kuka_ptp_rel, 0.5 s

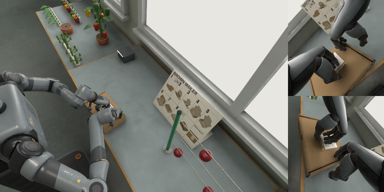R joints 43 65 -59 130 52 -59 30, 482 -88 898, -6 -7 -100, 70 71 -9, 49, tips 16 14 124, 27 80 125, 6 80 124, -15 79 121. L joints 31 28 -52 124 20 -102 62, 456 9 904, -17 3 -98, -98 13 18, 20, tips 17 -24 123, 25 -60 124, 6 -60 124, -13 -54 120. Torso joints 647. Base. Camera 321 -650 1895, 34 50 -80, 84 -54 2

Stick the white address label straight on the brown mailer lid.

R: PTP_REL {A1 0.03, A2 -0.15, A3 -0.08, A4 -0.23, A5 0.03, A6 0.03, A7 -0.09}
R: GRIP(50.2)
L: PTP_REL {A1 3.22, A2 -1.82, A3 1.12, A4 -8.66, A5 1.63, A6 4.58, A7 -2.69}
L: GRIP(43.0)
L: SET_thumb({thumb_x 0.2, thumb_y 3.1, thumb_z -0.1})
L: SET_index({index_x 1.2, index_y -12.7, index_z -0.1})
L: SET_middle({middle_x 0.0, middle_y -11.7, middle_z 0.0})
L: SET_ring({ring_x -1.6, ring_y -16.4, ring_z -0.3})
